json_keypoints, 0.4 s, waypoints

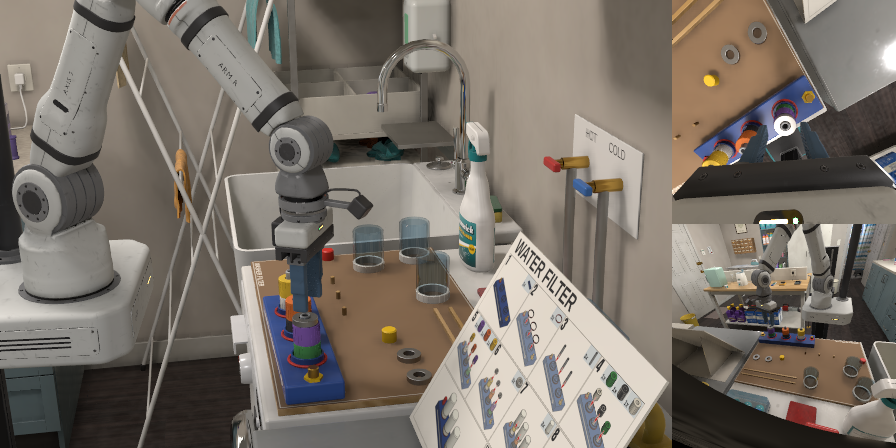R 453 -233 144, 0 0 -100, -37 -93 0, 46. Base. Camera 450 -1549 708, 3 94 -33, 100 -5 -3
{"arm": {"points": [453.0, -232.7, 264.0, 465.3, -202.2, 144.0, 440.7, -263.1, 144.0]}, "base": [0.0, 0.0, 0.000]}

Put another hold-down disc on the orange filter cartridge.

{"arm": {"points": [527.4, -242.2, 269.0, 533.3, -208.3, 149.0, 521.9, -276.5, 149.0]}, "base": [0.1, 0.0, 0.000]}
